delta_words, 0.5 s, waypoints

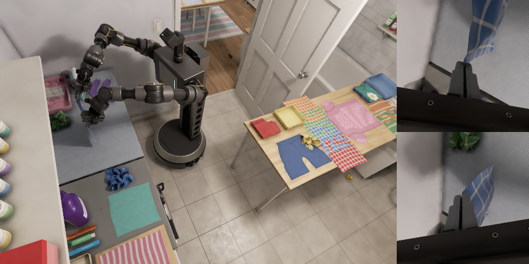R -649 1099 958, -45 85 -29, 55 51 66, 2. L -541 1123 765, -51 86 -9, 75 49 44, 2. Base. Camera 2238, 8 83 56, 100 -9 0

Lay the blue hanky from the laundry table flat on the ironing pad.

R left 35 down 20 near 8 tipnear 7 cw 18 tipright 4 open 1 L left 37 up 4 near 16 tipnear 9 ccw 2 tipright 2 open 1 B500500500
